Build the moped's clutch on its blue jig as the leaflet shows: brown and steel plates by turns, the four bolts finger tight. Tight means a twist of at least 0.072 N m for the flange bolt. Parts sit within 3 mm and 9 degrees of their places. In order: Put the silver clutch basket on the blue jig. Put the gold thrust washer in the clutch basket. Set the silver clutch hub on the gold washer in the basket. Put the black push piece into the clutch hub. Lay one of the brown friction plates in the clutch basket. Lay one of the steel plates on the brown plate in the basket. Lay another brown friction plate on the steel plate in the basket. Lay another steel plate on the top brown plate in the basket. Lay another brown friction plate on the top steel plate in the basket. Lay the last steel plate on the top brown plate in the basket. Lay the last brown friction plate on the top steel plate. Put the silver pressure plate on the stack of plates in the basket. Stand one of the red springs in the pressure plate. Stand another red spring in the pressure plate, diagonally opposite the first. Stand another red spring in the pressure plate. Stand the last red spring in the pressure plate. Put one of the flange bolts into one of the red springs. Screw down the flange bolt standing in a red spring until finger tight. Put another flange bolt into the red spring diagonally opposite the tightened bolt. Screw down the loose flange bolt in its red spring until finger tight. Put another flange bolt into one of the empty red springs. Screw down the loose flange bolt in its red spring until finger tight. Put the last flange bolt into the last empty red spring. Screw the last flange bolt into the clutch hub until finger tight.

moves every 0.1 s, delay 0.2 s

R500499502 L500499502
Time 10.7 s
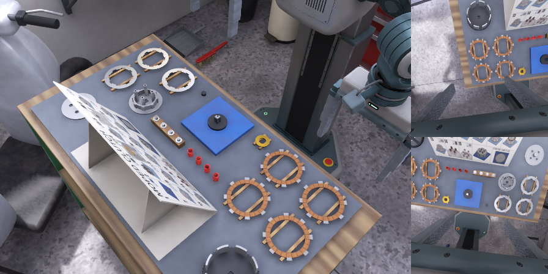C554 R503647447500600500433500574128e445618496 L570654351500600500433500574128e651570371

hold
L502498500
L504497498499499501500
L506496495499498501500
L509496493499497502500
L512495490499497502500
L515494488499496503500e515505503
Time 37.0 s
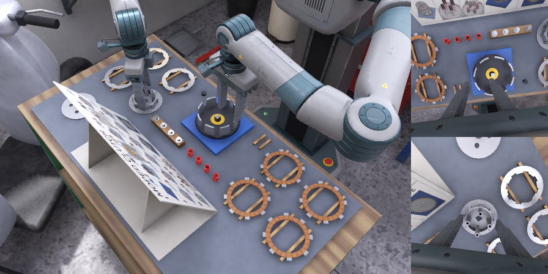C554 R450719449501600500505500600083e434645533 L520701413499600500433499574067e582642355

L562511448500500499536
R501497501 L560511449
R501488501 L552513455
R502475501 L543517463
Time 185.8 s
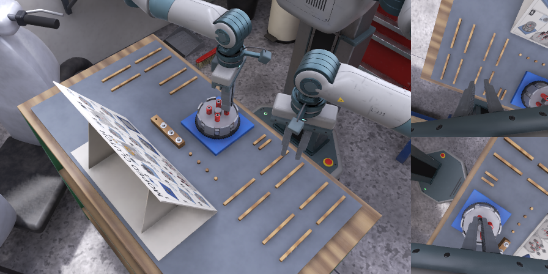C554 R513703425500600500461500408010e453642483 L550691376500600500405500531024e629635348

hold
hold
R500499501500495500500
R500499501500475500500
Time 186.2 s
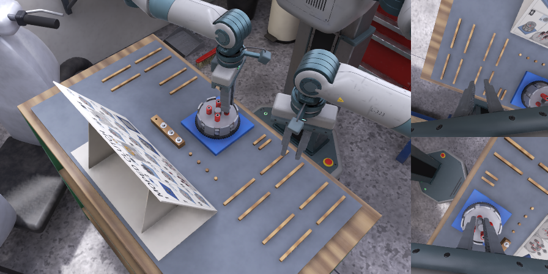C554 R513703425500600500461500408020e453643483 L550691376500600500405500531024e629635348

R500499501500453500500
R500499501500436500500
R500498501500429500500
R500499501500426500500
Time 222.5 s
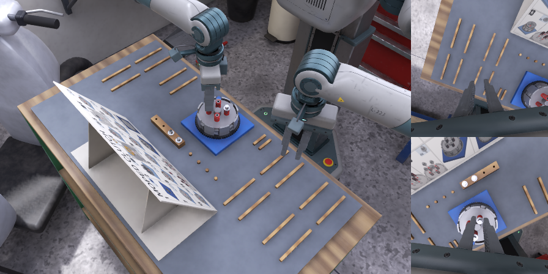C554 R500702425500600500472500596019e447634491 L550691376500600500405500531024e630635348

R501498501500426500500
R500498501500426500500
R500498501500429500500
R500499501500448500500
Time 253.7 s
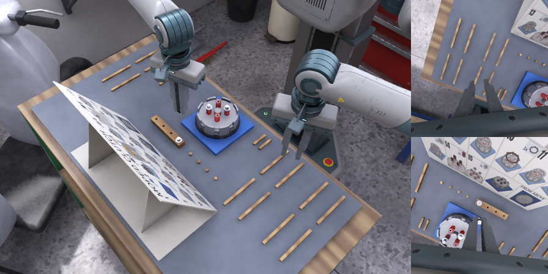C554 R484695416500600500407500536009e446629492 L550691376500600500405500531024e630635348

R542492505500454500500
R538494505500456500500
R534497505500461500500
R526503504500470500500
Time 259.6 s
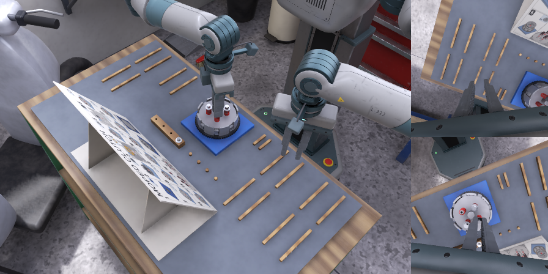C554 R506702418500600500500500400009e455651483 L550691376500600500405500531024e629635348

R499500501499536500500
hold
hold
hold
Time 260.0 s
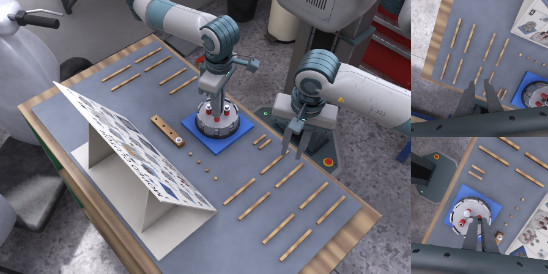C554 R506702418500600500451500413009e455654484 L550691376500600500405500531024e629635348

hold
R500500501500500500515
R500500501500500500511
hold
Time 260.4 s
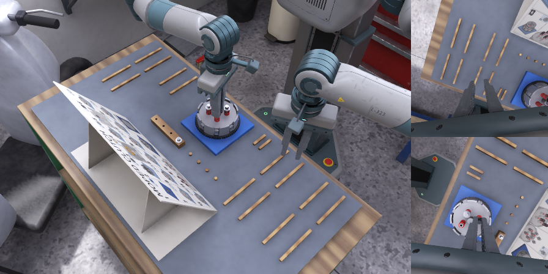C554 R506702418500600500450500413011e455654483 L550691376500600500405500531024e629635348

hold
R501499502499492501500e497490500
R501498501500472501500e491466500
R500498501500450500500e489453500
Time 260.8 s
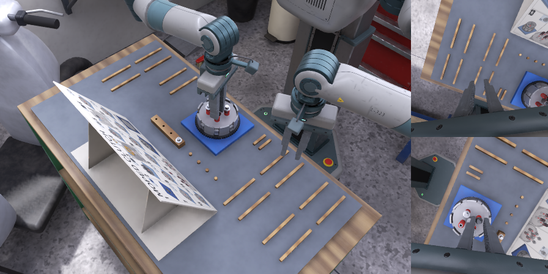C554 R506703418500600500451500413020e455654483 L550691376500600500405500531024e629635348

R499498501500435500500e491450499
R499499502500429499500
R500499502500427499500
R500499502500426500500
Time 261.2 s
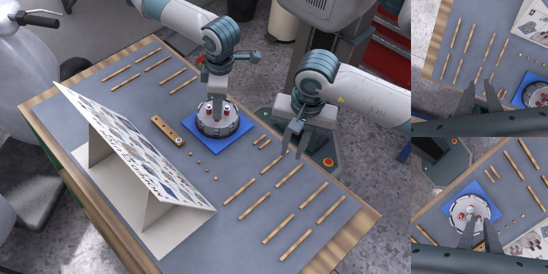C554 R506702418499600500511500401020e452639483 L550691376500600500405500531024e630635348

R500499502500425500500
R500499501500425500500
R500499501500426500500
R500498501500426500500
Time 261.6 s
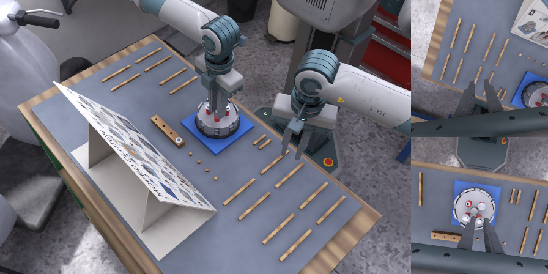C554 R506702418500600500581500441020e452636483 L550691376500600500405500531024e629635348

R500498502500426500500
R500498502500425500500
R500499502500425500500
R500499502500425500500e499494501
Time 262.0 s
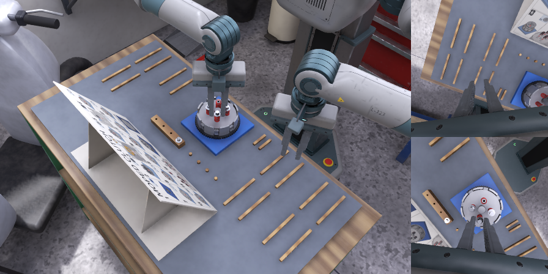C554 R506702418500600500598500519020e452635483 L550691376500600500405500531024e629635348

R501500502500426500500
R501500501500426500500
R501500501501426500500
R500499501501426500500
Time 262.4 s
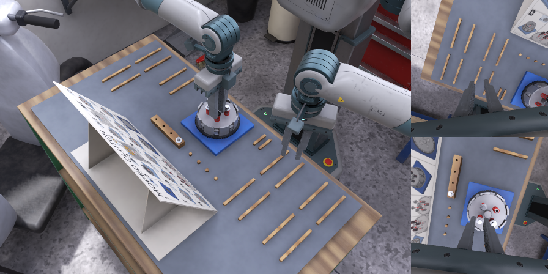C554 R506702418500600500552500586020e452633483 L550691376500600500405500531024e630635348

R500499501500425500500
R500499502500425500500
R500499502500425500500
R500499502500426500500
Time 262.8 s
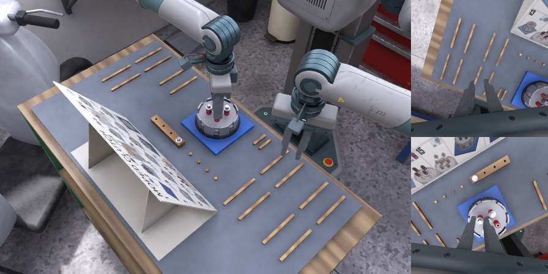C554 R506702418500600500471500596020e452632483 L550691376500600500405500531024e630635348

R500500501500426500500
R500500501500426500500
R500500502500429500500
R500499502500448500500
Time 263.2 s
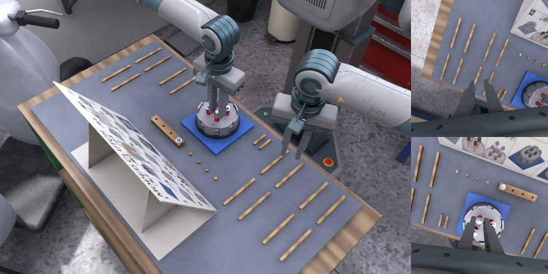C554 R506702418500600500410500544020e452631483 L550691376500600500405500531024e630635348

R500499502500471500480
hold
hold
hold
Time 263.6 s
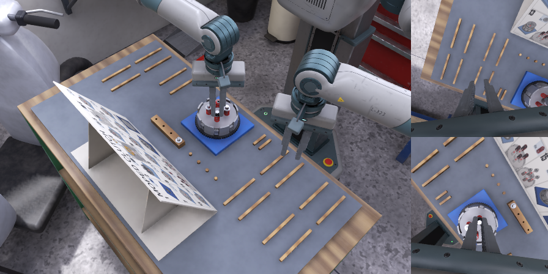C554 R506702418500600500400500500010e452631483 L550691376500600500405500531024e630635348

R500499501500504500500
R500499501500523500500
R500499501500545500500
R500499501500563500500
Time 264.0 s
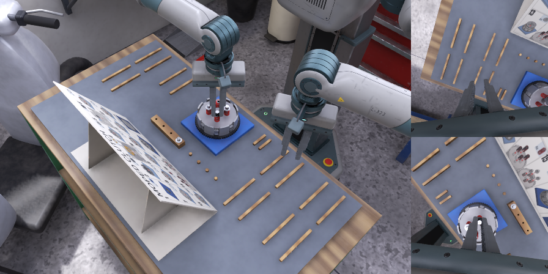C554 R506702418500600500400500506010e452631483 L550691376500600500405500531024e630635348

R500499501500571500500
R500499501500573500500e500501500
R500499501500574500500
R500500501500574500500
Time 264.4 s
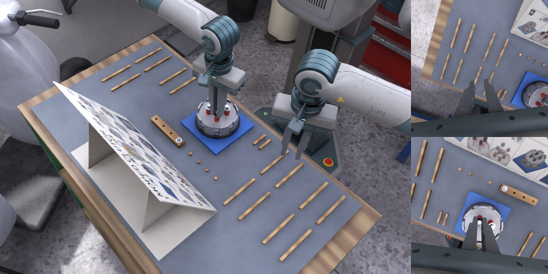C554 R506703418500600500430500571010e452632483 L550691376500600500405500531024e630635348

R500500501499574500500
R500500501499575500500
R501500501499575500500
R501500501500575500500
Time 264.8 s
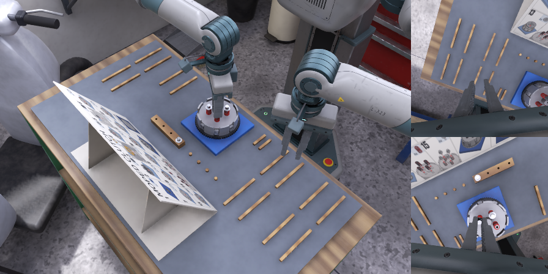C554 R506703418500600500504500600010e452633483 L550691376500600500405500531024e630635348

R501500501500574500500
R501500501499574500500
R500500501499574500500e500502500
R500500501499575500500
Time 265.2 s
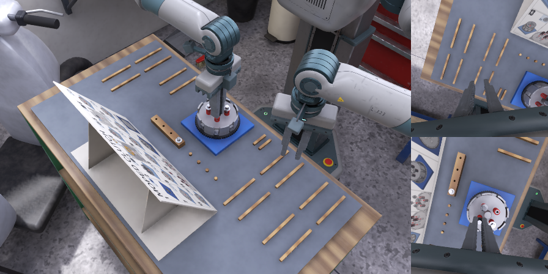C554 R506703418500600500577500564010e452634483 L550691376500600500405500531024e630635348

R500500501499575500500
R500500501499575500500
R500500501499574500500
R500500501499574500500
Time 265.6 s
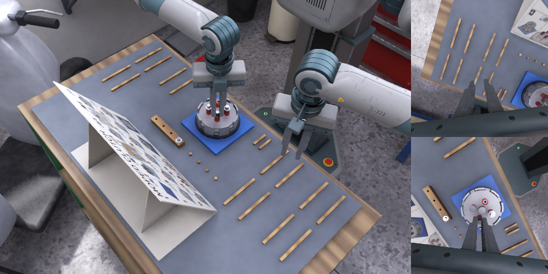C554 R506703418500600500599500486010e452635483 L550691376500600500405500531024e630635348

R500500501500574500500
R500500501500575500500
R500500501500575500500
R500500501499575500500
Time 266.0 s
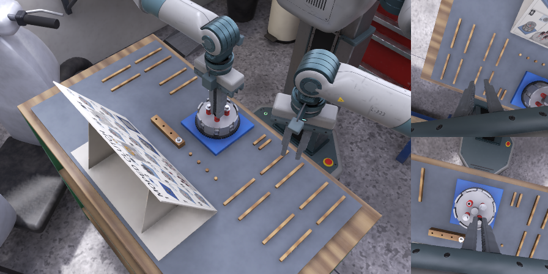C554 R506703418500600500557500418010e452637483 L550691376500600500405500531024e630635348

R500500501499574500500
R500500501500573500500
R500500501500556500500
hold
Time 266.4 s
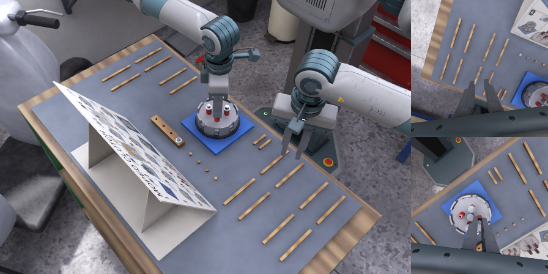C554 R506703418500600500478500403010e452640484 L550691376500600500405500531024e630635348

R500500501500514500500
hold
hold
hold
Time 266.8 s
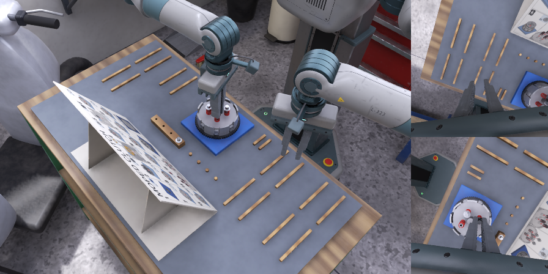C554 R506703418500600500450500413010e452641483 L550691376500600500405500531024e630635348

R500500501499500500515
R500500501499500500510
hold
R500499501500499500500
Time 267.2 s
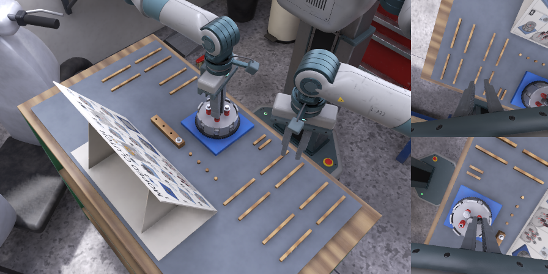C554 R506703418500600500450500414023e452641484 L550691376500600500405500531024e629635348

R500499501500491500500
R500499502500470500500
R500499502500449500500
R500499502500434500500
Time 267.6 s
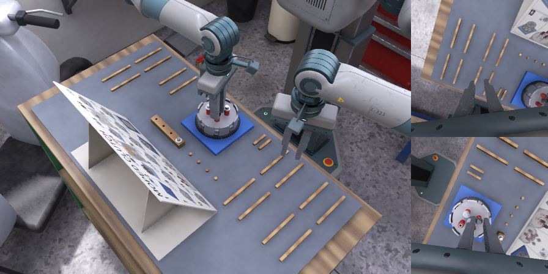C554 R506703418500600500459500409020e452641484 L550691376500600500405500531024e630635348

R500499502500428500500
R500499502500426500500
R500499501500425500500
R500499501500425500500e499491500
